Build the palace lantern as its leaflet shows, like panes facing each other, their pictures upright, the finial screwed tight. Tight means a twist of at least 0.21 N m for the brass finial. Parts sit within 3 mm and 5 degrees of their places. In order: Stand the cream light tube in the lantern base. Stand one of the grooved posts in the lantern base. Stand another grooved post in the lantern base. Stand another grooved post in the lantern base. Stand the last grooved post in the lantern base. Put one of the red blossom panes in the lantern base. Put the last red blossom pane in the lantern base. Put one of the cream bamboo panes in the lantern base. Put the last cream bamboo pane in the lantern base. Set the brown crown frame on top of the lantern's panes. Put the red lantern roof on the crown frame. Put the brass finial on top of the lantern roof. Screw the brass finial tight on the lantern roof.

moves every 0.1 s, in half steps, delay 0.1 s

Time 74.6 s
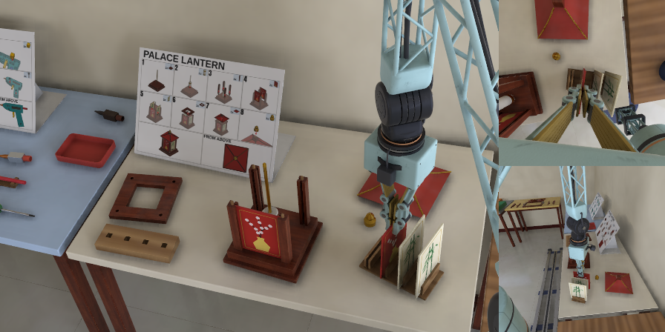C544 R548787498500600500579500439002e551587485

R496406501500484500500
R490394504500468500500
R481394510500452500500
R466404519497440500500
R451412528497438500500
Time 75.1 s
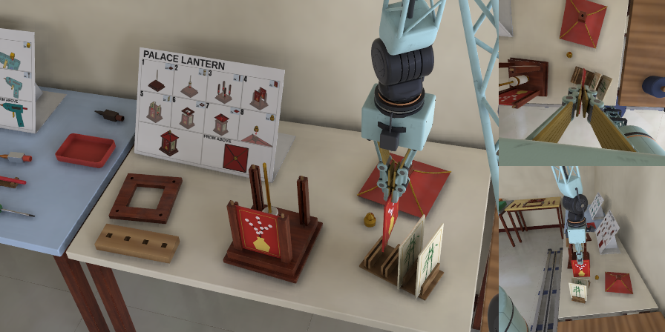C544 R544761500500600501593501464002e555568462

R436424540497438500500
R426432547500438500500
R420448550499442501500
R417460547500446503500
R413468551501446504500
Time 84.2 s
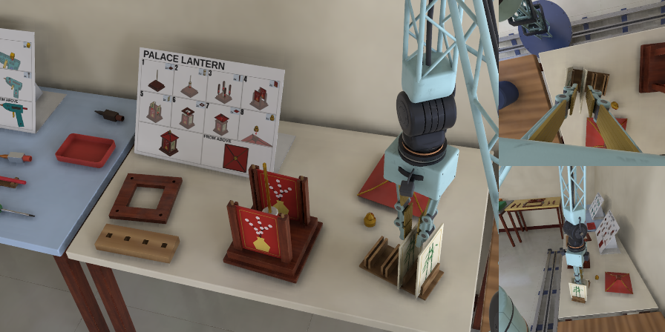C544 R556790491500600499420501561024e557587487

hold
hold
hold
hold
hold
R500478500
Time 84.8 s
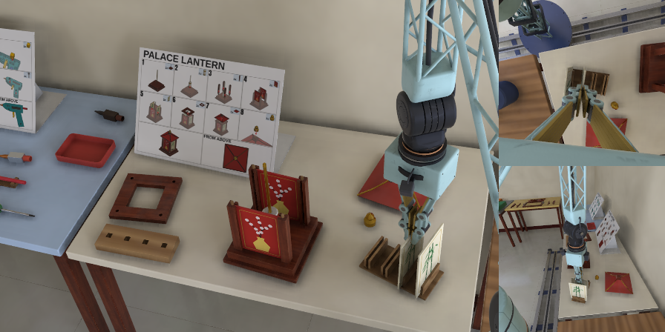C544 R556790491500600499420501561002e558587487

R499454501
R492426500
R479410504500498500500
R457410513
R437422524500496500500
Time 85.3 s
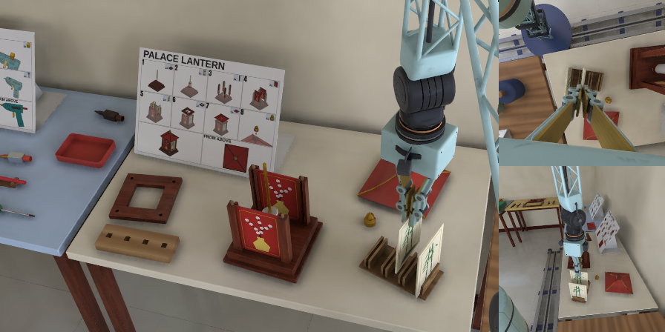C544 R553773492500600500420500560002e558575472

R422432534497494500500
R413432534499494501500
R412430535500494503500
R412432535
R413432534499496504500
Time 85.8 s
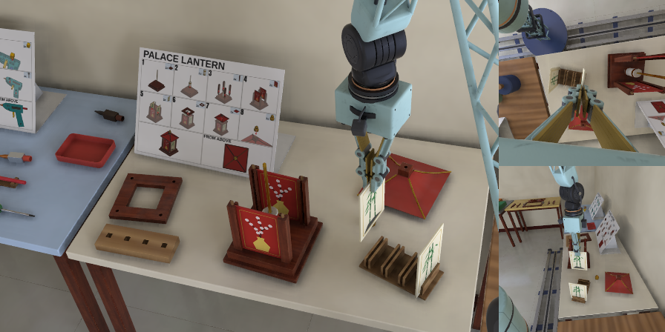C544 R532754500502600500417501556002e550563454

R413436534499494504500
R413436534500494503500
R412438533500494503500
R412436533500494503500
R415436530500494503500
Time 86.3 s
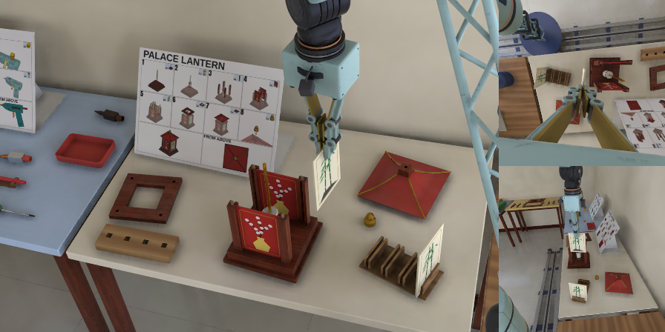C544 R510736509502600499415502552002e543560444

R415438530500496506500
R413440528500496506500
R415440533500494503500
R415442535500494503500
R410452537500494503500
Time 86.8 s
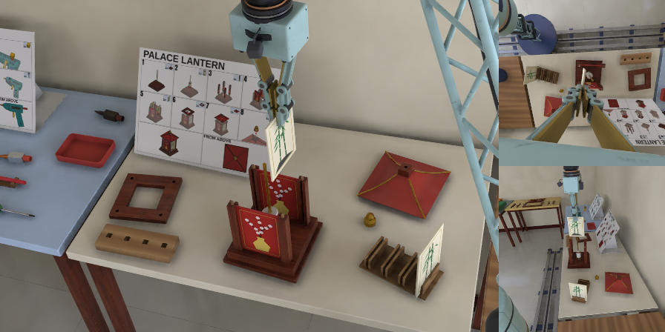C544 R487719516501600499412501548002e537560440

R407472537500492503500
R416520531501490501500
R433566526501490501500
R462596515501492504500
R483600508503494506500
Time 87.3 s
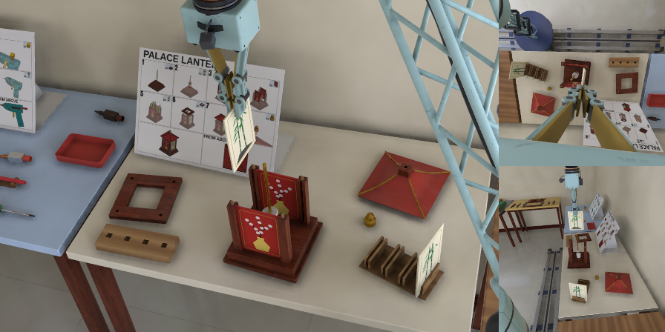C544 R467722524502600498409503541002e524568447

R497584503
R499560501
R500534500
R499514501
hold
